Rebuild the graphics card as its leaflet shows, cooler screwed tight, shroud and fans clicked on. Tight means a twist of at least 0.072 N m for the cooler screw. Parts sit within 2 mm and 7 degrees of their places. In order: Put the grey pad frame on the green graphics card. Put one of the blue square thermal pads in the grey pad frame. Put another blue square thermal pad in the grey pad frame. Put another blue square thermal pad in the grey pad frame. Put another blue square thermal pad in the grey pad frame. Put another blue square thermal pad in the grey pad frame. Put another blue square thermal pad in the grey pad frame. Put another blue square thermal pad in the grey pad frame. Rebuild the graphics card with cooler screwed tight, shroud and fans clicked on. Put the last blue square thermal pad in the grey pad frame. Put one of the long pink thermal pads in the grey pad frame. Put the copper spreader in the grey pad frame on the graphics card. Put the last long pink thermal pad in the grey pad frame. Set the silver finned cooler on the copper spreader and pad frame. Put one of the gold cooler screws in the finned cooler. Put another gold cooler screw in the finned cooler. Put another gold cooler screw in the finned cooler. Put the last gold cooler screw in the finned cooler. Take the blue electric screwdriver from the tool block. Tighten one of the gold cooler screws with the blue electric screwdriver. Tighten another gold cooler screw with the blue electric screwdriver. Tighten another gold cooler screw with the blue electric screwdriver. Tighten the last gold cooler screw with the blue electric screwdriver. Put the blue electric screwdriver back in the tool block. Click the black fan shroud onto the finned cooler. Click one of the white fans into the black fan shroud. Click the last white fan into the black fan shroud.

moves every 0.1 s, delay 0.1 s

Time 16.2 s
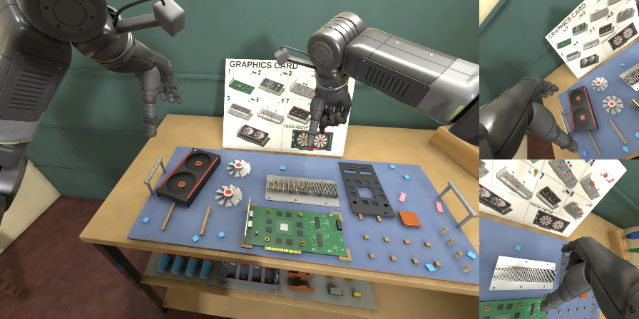C543 R550582361490596473566527570072t515488623i515605624m506544574r490540566l479539559e585536291 L464552342500600500486500401096t515512623i521394624m504394625r487393622l472396602e404555303

R528504499504531494500e498491499
R527504498504530493500e498493498
R527502498505528493500e498492498
R526501497505526494500e497492500
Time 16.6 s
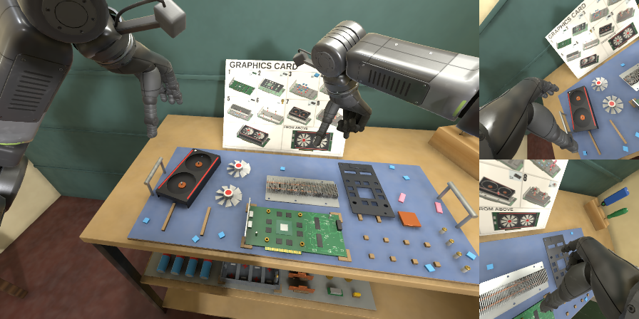C543 R560583362489598482588518543072t515488623i515605624m506544574r490540566l479539559e585532290 L464552342500600500486500401096t515512623i521394624m504394625r487393622l472396602e404555303

R526500497505524494500e499492497
R525500497505522494500e498493498
R523498497506520494500e498495500
R520498496505518495500e498496500
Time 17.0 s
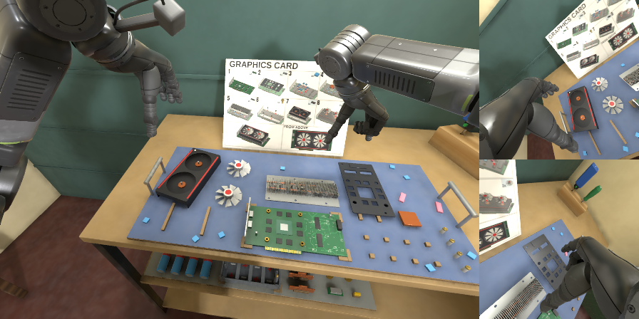C543 R570583361493599492599508515072t515488623i515605624m506544574r490540566l479539559e585529289 L464552342500600500486500401096t515512623i521394624m504394625r487393622l472396602e404555303

R519497496505516495500e498495500
R517496497505514496500e499495499
R515496497504512496500e498496500
R512497497503510497500
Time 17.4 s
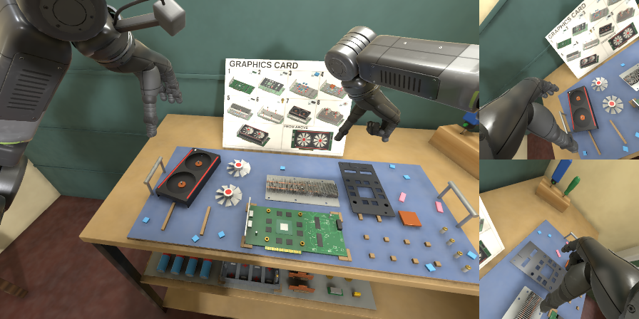C543 R577582360498600500600502495072t515488623i515605624m506544574r490540566l479539559e585526288 L464551341500600500486500401096t515512623i521394624m504394625r487393622l472396602e404555303

R510497497503508497500
R507498498502506498500
R505498498
R502499499501502499500
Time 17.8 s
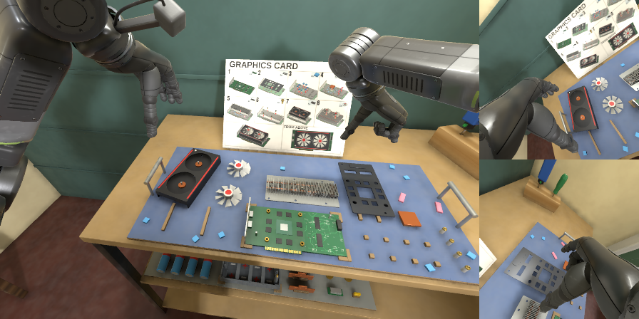C543 R580582360501600503599500486072t515488623i515605624m506544574r490540566l479539559e585526289 L464551342500600500486500401096t515512623i521394624m504394625r487393622l472396602e404555303

R501499499
R501499499500500500500
hold
R500499498
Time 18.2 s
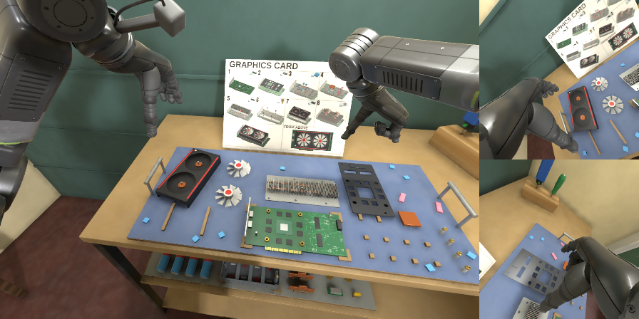C543 R580582360501600503599499486072t515488623i515605624m506544574r490540566l479539559e585527289 L464551342500600500486500401096t515512623i521394624m504394625r487393622l472396602e404555303

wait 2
R501508499t500505502i500489502
R500518499t500511502i500483500
R500532499t500511501i500484496e499513505
R500540500t500511500i500488490
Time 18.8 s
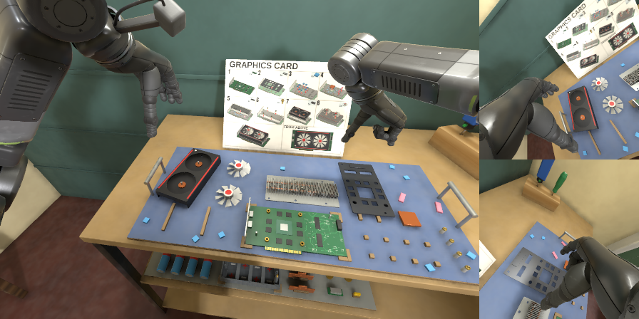C543 R580587360501600503599499486057t515495625i515591625m506544574r490540566l479539559e585529289 L464551342500600500486500401096t515512623i521394624m504394625r487393622l472396602e404555303

R500550499t500509496i501489484
R500555499t500510489i501490487
R501552498t500512483i501491493
R501546498t500510486i500497498e497524505
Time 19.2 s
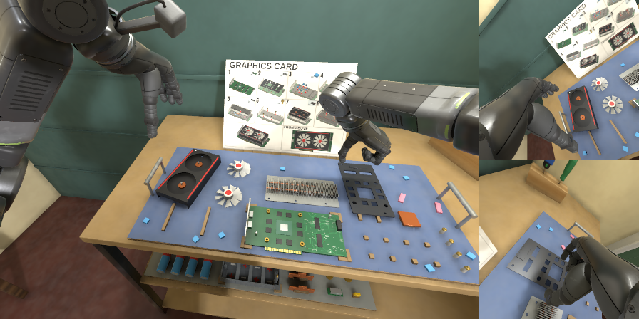C543 R580609360501600503599499486033t516511615i516575608m506544574r490540566l479539559e585540292 L464552342500600500486500401096t515512623i521394624m504394625r487393622l472396602e403555303

R501534498t501510492i501497500
R500523499t500504501i501494499m500500499r500500499
R500511499t500500499i500498500m500499500r501500500
Rt501502499
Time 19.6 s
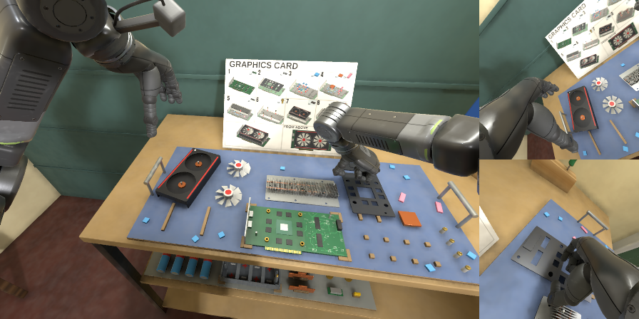C543 R580620360501600503599499486023t516519609i517570607m506544574r490540566l479539559e584545293 L464551341500600500486500401096t515512623i521394624m504394625r487393622l472396602e404555303

Rt501507496i501495498m500500499r500500499l500500499
Rt500501499i500501500m500501500r499500500l500499500
Rt500502499i500498499
Rt500499500i499504501m500500501l500500501
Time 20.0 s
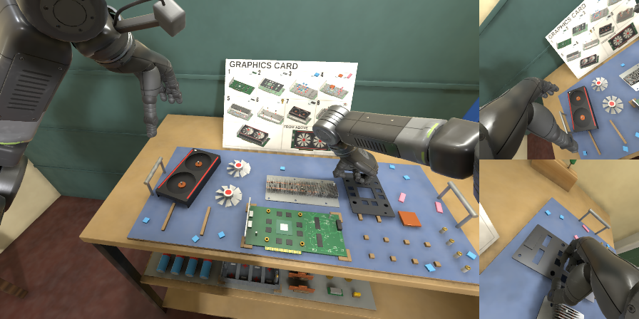C543 R580620360501600503599499486019t517522606i517569607m506544574r490540566l479539559e584546293 L464551342500600500486500401096t515512623i521394624m504394625r487393622l472396602e404555303

hold
R501498499t500499501
R501497498
hold
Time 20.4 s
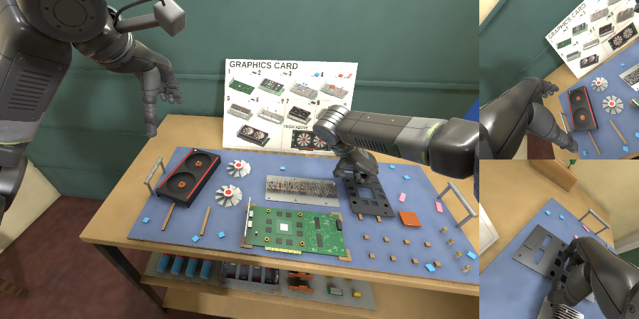C543 R580620360501600503599499486021t517522606i517572607m506544574r490540566l478539560e585545293 L464551342500600500486500401096t515512623i521394624m504394625r487393622l472396602e404555303

hold
hold
R499505499
R498511499
R498512499
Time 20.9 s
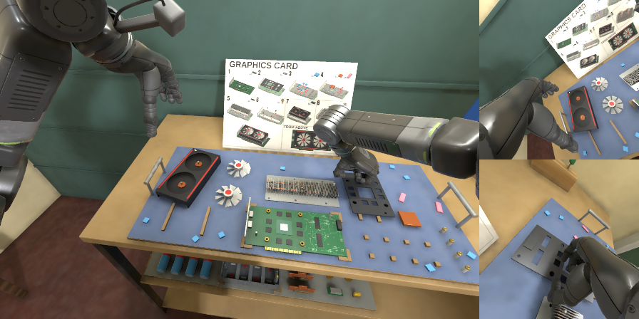C543 R580621360501600503599499486021t517522607i517572607m506544574r490540566l478539560e584547293 L464551342500600500486500401096t515512623i521394624m504394625r487393622l472396602e404555303

R500508500
R501504499
R501503498
hold
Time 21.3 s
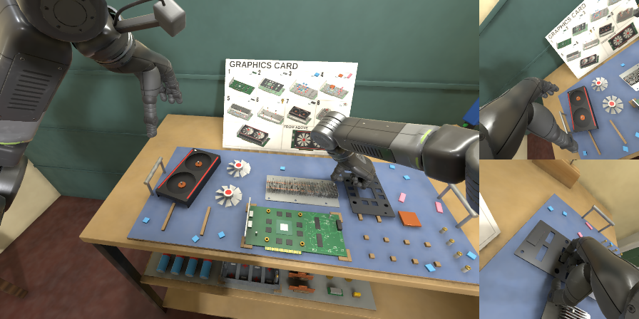C543 R580625360501600503599499486021t517522607i517572607m506544574r490540566l478539560e584548293 L464551342500600500486500401096t515512623i521394624m504394625r487393622l472396602e404555303

hold
Rt500503500i500498501
Rt501505500i501496501
Ri501495500
Ri500495500
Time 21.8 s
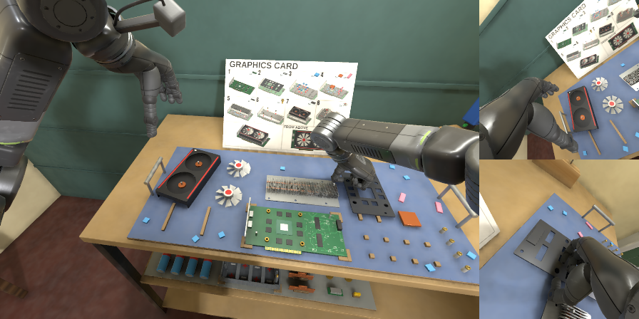C543 R580625360501600503599499486016t517526607i517569608m506544574r490540566l478539560e584548293 L464551342500600500486500401096t515512623i521394624m504394625r487393622l472396602e404555303

Rt500499500i500499500
Rt500502498i501496498m500500499r500500499l501500499
Ri501496498m500500498r500500498l501500498
Rt500503499i501495499m500500497r500500497
Rt500504499i501494499l500500498
Ri501494498m500500498r500501498
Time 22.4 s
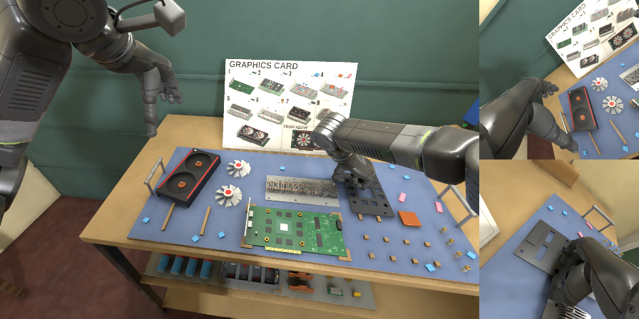C543 R580625360501600503599499486016t517525607i518568608m506544571r490540563l479539557e584548293 L464551342500600500486500401096t515512623i521394624m504394625r487393622l472396602e404555303

Rt500505498i501493498m500500498r500501498l500501498
Rt500506498m500500498
Rt500507497i501492497m500500498r500500498
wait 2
Rt500509497i501490496m500500499r500501499l500500499
hold
Rt501510496i502489495m500500498r500501499
hold
Rt501511496i502488495r500500499l501500499
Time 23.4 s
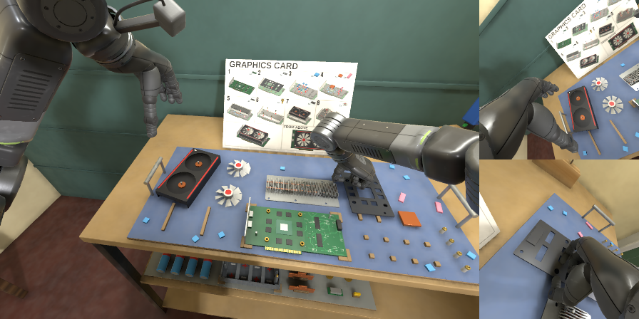C543 R580625360501600503599499486016t517525607i517568608m506544567r490542560l478540554e584548293 L464551342500600500486500401096t515512623i521394624m504394625r487393622l472396602e404555303

hold
Rt501513495i502487494m500501499r500500498l501501498
hold
Rt501514495i503486494r500501499
hold
Rt501515494i503484493m500500499r500501499
hold
Rt501516493i502483492m500500498l500500499
hold
Rt501518492i502483491r500500499
hold
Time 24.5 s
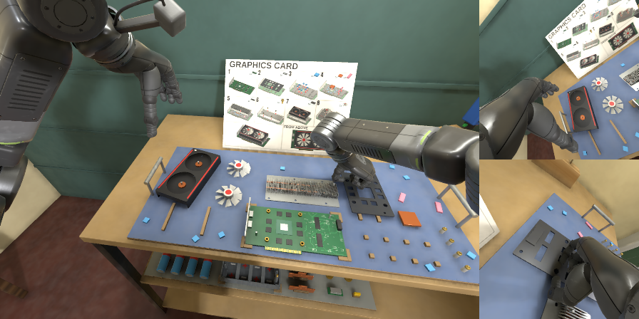C543 R580625360501600503599499486016t517525607i517568608m506545564r490542557l478541552e584548293 L464551342500600500486500401096t515512623i521394624m504394625r487393622l472396602e404555303

hold
R500498499
R500497499
R501494499
R501491499
R501487499
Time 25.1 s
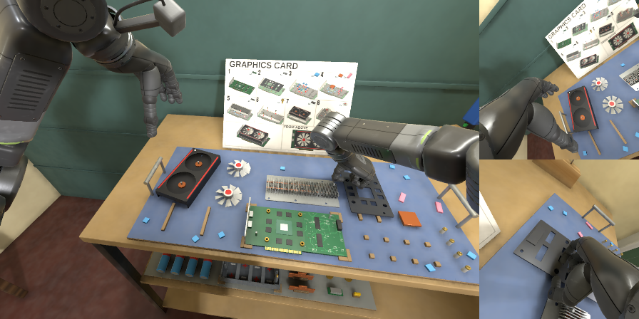C543 R580623360501600503599499486016t518525607i517568608m506545564r490542557l478541552e584548293 L464551341500600500486500401096t515512623i521394624m504394625r487393622l472396602e404555303

R500487499
R501490499
hold
R500497499
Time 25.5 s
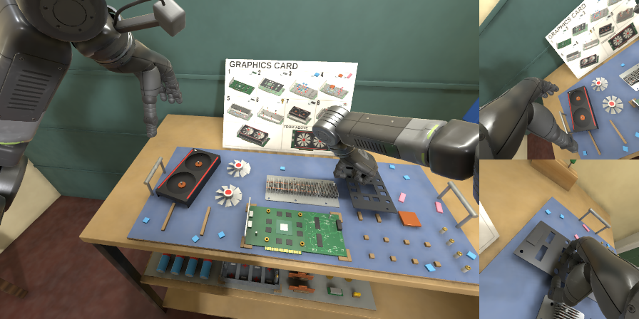C543 R580620360501600503599499486016t518525607i517568608m506545564r490542557l478541552e585546293 L464551341500600500486500401096t515512623i521394624m504394625r487393622l472396602e404555303

hold
hold
hold
R500492499
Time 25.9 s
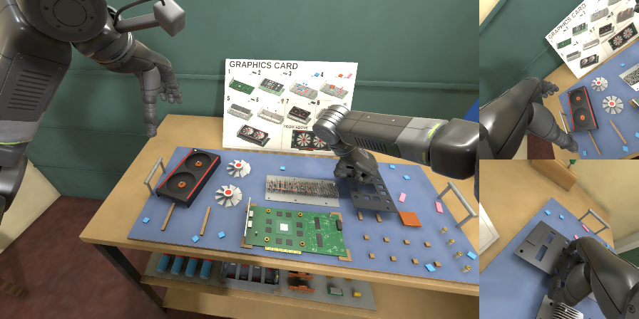C543 R580620360501600503599500486016t518525607i517568608m506545564r490542557l478541552e585546293 L464551341500600500486500401096t515512623i521394624m504394625r487393622l472396602e404555303

R500485499500499499500
R500481498500494499500e503485497
R499483497500488500500
R497485496501480500500
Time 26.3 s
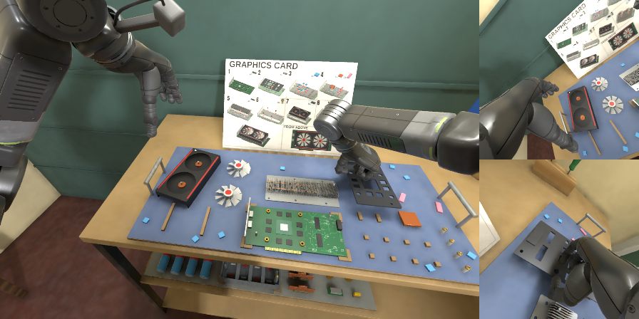C543 R580614360501600503600499494016t518525607i517568608m506545564r490542557l478541552e587541291 L464551341500600500486500401096t515512623i521394624m504394625r487393622l472396602e404555303

R496488495501474500500
R494490494500471500500
R492492493500470500500e520486486
R490494493500470500500e521488484
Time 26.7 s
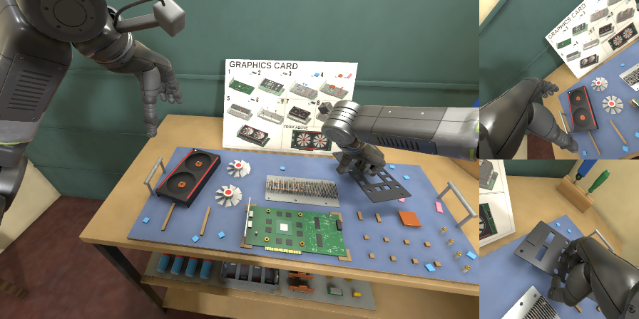C543 R576611358500600504593499536016t518525607i517568608m506545564r490542557l478541552e595535286 L464551342500600500486500401096t515512623i521394624m504394625r487393622l472396602e403555303

R490495492501470500500e520491485
R491497492501470500500e520494485
R491497492501470500500e520495484
R490499492500470500500e519499485
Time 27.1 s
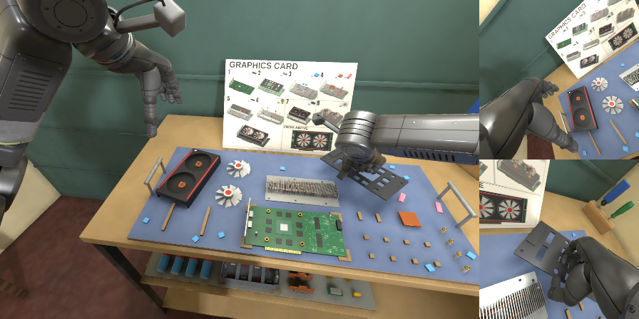C543 R572610355499600504575498567016t518525607i517568608m506545564r490542557l478541552e603532280 L464552342500600500486499401096t515512623i521394624m504394625r487393622l472396602e403555303

R490497493500470501500e518499485
R490498492500470501500e518499484
R490498492501470501500
R490499492501471500500
